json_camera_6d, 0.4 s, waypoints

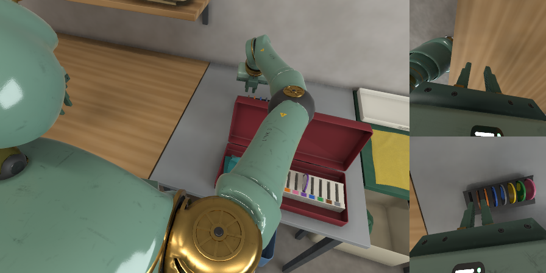R 174 -182 884, 6 36 93, 98 17 -13, 15. L -454 -96 747, -1 63 78, 25 -75 61, 30. Base. Camera 686, 1 -62 -78
{"right": {"position": [0.174, -0.182, 0.884], "rotation": [0.206, -0.919, 0.338, 0.977, 0.172, -0.128], "gripper": 0.015}, "left": {"position": [-0.454, -0.096, 0.747], "rotation": [-0.969, -0.197, 0.150, 0.247, -0.751, 0.612], "gripper": 0.030}, "base": [0.000, 0.000, 0.000]}

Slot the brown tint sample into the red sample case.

{"right": {"position": [0.174, -0.150, 0.924], "rotation": [0.199, -0.922, 0.333, 0.979, 0.168, -0.120], "gripper": 0.015}, "left": {"position": [-0.454, -0.096, 0.747], "rotation": [-0.969, -0.197, 0.150, 0.247, -0.751, 0.612], "gripper": 0.030}, "base": [0.000, 0.000, 0.000]}
